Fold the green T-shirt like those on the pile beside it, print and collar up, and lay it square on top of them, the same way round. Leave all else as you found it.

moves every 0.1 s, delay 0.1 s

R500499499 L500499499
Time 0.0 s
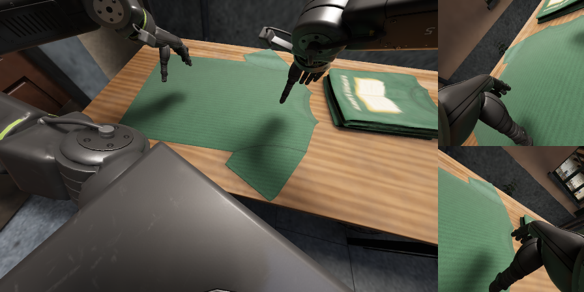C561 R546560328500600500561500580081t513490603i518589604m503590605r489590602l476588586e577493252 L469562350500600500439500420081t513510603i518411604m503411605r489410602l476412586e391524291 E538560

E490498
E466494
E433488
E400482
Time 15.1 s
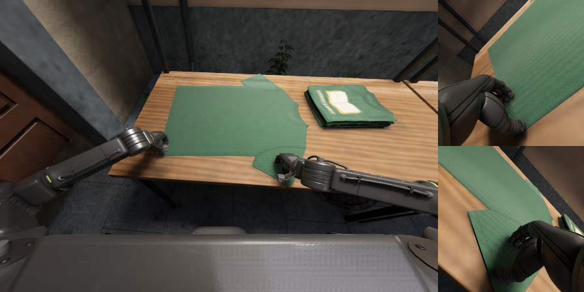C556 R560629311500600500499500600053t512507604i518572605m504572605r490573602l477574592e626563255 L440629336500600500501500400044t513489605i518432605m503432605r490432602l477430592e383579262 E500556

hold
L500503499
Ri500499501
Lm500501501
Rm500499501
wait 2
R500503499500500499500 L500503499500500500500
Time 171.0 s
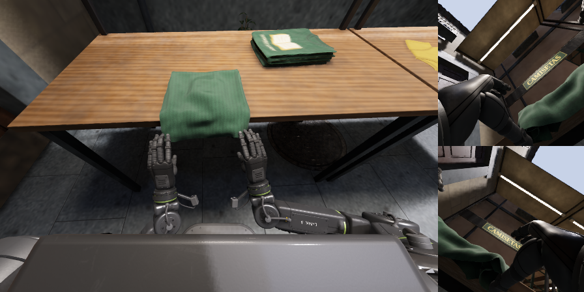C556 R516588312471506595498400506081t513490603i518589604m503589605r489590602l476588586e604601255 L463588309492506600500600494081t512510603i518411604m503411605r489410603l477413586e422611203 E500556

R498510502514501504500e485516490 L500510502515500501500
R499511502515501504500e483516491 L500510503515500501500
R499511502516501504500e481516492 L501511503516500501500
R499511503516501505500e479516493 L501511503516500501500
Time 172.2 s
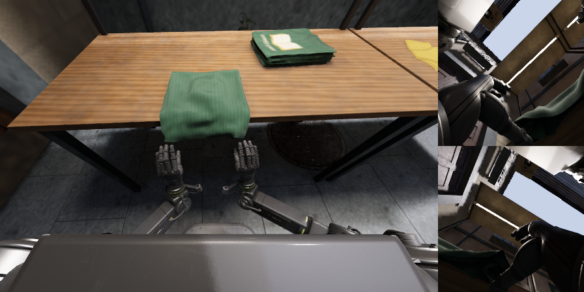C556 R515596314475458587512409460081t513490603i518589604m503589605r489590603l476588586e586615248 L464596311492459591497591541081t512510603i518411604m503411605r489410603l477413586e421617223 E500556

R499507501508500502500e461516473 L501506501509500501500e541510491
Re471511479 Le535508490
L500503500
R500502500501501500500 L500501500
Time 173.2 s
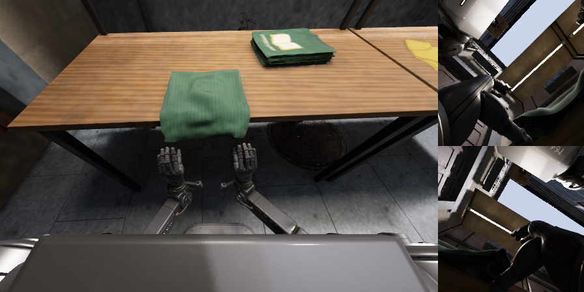C556 R515598315477450583514414452081t513490603i518589604m503589605r489590603l476588586e572620240 L464598312493450586496587550081t512510603i518411604m503411605r489410603l477413586e433620222 E500556

L501499499
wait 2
R496499505 L502499505e498501508
R491498510499500500500 L504498511e495501515
R488497514 L506497516499501500500e494501520
R487497516498500500500 L507497518e494501521
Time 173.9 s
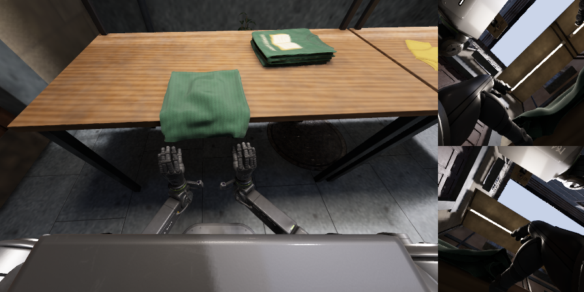C556 R514598316477450583514414452081t513490603i518589604m503589605r489590603l476588586e572621241 L464598313493450586496587550081t512510603i518411604m503411605r489410603l477413586e433621224 E500556

R488496516498500499500 L506496517498501500500e495501519
R488496516e494500515 L506496516e497501518
R490496515498500499500e497499517 L505496516498500500500e499501516
R492496515e499498518 L505496516
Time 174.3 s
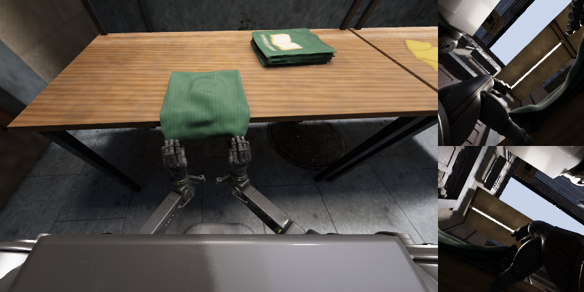C556 R510597321477451584513413453081t513490603i518589604m503589605r489590603l476588586e568621244 L466597319493451587497587549081t512510603i518411604m503411605r489410603l477413586e432621230 E500556

R493496515498500499500 L504496515498500500500
R495496516498500499500 L503496515
R496495516 L501496516498500500500
R497496516498500500500 L499496517498500500500
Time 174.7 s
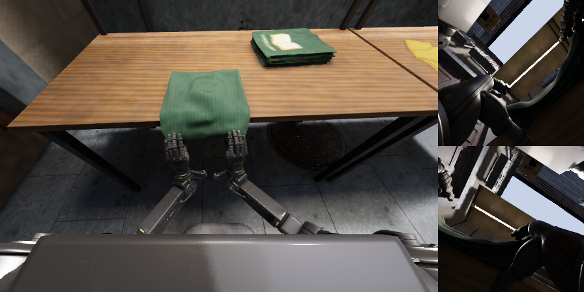C556 R507596326476453585513412455081t513490603i518589604m503589605r489590602l476588586e567621249 L468596324493453588497588547081t512510603i518411604m503411605r489410603l477413586e432621234 E500556

R498496516 L498496517
R499496515498500500500 L497495515498500500500
R499495512498500499500 L497495512e494498511
R500494509 L498494508498500500500e492498510
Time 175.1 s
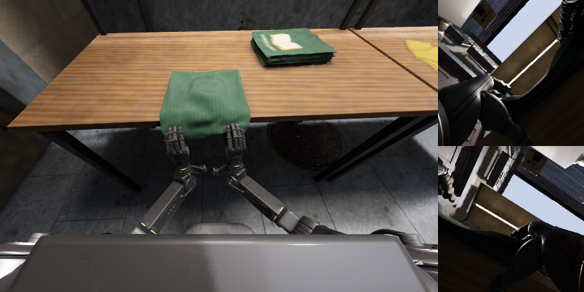C556 R507595331476455586513411456081t513490603i518589604m503589605r489590602l476588586e566620253 L467595329493454589497589546081t512510603i518411604m503411605r489410603l477413586e432621238 E500556

R500493505 L499494505499500500500e492498508
R500493502500500500500 L500493502500500500500
R500491500501500500500 L500492500501500500500
R500490498502500501500 L500490498
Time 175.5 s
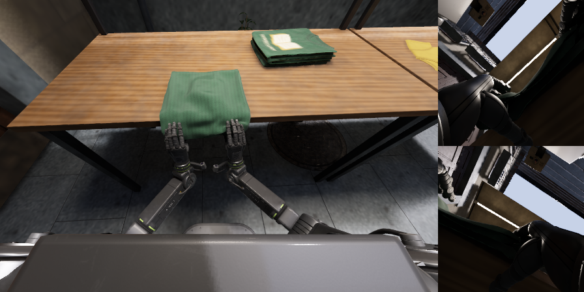C556 R506593334476456586512410458081t513490603i518589604m503589605r489590603l476588586e566620254 L467593331493455589497589544081t512510603i518411604m503411605r489410603l477413586e430621240 E500556

R501489497e506497505 L500489497502500500500
R501488496e509497506 L500487496
R501487495502500500500 L500486494502500500500
R501487494 L501487493502500500500
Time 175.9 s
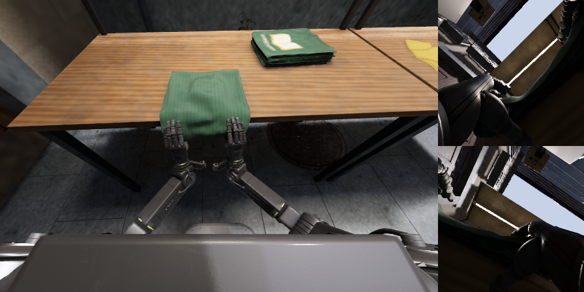C556 R507590333476454586513411456081t513490603i518589604m503589605r489590603l476588586e567619255 L467590331493454589497589546081t512510603i518411604m503411605r489410603l477413586e429621240 E500556

R501489494 L501490494
hold
hold
hold
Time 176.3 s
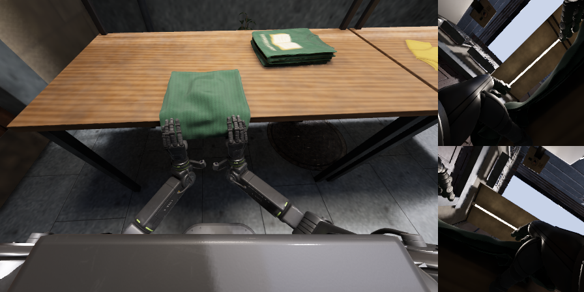C556 R507587332476453585512412455081t513490603i518589604m503589605r489590602l476588586e569619255 L467587329493453588497588547081t512510603i518411604m503411605r489410603l477413586e429621239 E500556

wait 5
R501500495501500501500 L500499495
R501499491502500501500 L500499491501500500500
R501499488 L501498488502500501500
R501498487503500501500 L501498487
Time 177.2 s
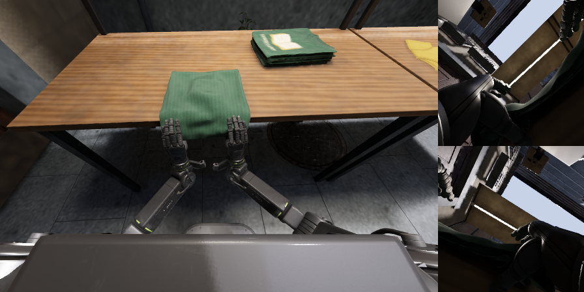C556 R507587331476453585513412454081t513490603i518589604m503589605r489590603l476588586e570619255 L467586328493453588497588547081t512510603i518411604m503411605r489410603l477413586e428620239 E500556

R502498487 L501497487502500501500
R502497487 L501497487502500500500
R502496488 L502496487
R502495488501500500500 L502495488
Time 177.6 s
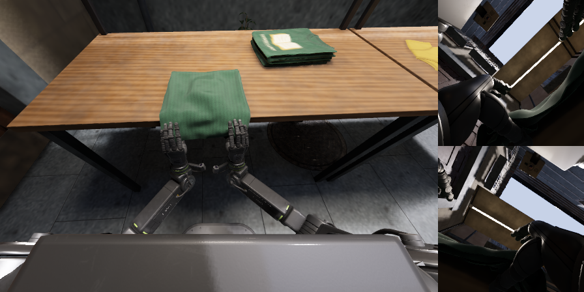C556 R507586327477451584514413453081t513490603i518589604m503589605r489590602l476588586e571619253 L467586325493451587496587549081t512510603i518411604m503411605r489410603l477413586e427620236 E500556

R501494488 L502494488e501500491
R501494489 L501494489
R501494490 L501494490
R501494491 L501493492
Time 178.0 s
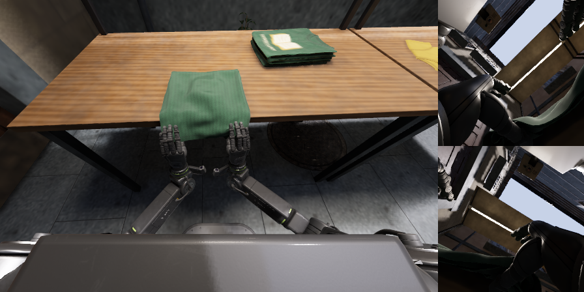C556 R508585324477450584514413452081t513490603i518589604m503589605r489590603l476588586e572619251 L468584321493450586496587550081t512510603i518411604m503411605r489410603l477413586e427620234 E500556

R502493492 L500493493
R502492493 L500493493
R502492494 L500492494
R501492495 L500492495
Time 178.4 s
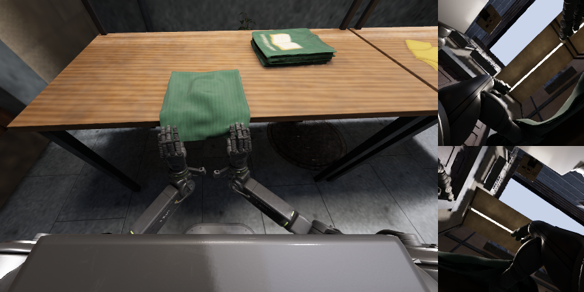C556 R508583321477450584513413452081t513490603i518589604m503589605r489590603l476588586e574619250 L468582319493450587496587550081t512510603i518411604m503411605r489410603l477413586e426620232 E500556

hold
hold
L500498498
hold
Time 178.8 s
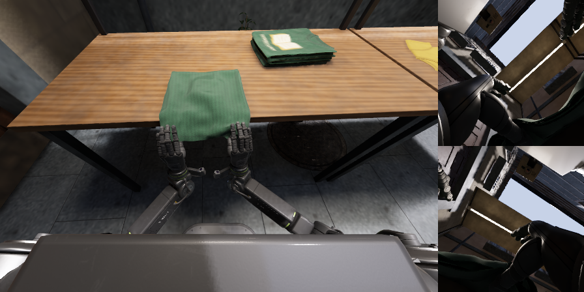C556 R509581320477450583514413452081t513490603i518589604m503589605r489590603l476588586e575619249 L468581318493450586496587550081t512510603i518411604m503411605r489410603l477413586e426620231 E500556

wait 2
R502497502e499500498 L498498502
R504495504499500500500 L496496504499500500500
R506494507498500500500 L494495506498500500500
R506494507 L493494507
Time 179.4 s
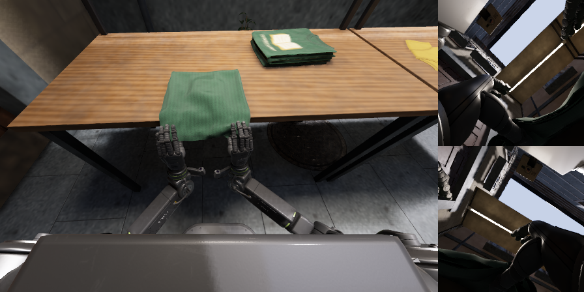C556 R509580321477450584513413452081t513490603i518589604m503589605r489590603l476588586e574619249 L467580318493450587496587550081t512510603i518411604m503411605r489410603l477413586e425620231 E500556

R506494508497500499500 L492495507497499500500
R506494509497500499500 L492495508497500500500
R506494510496500499500 L492495508496500500500e490497505
R505495510496500499500e508497506 L493495509496500500500e488497506
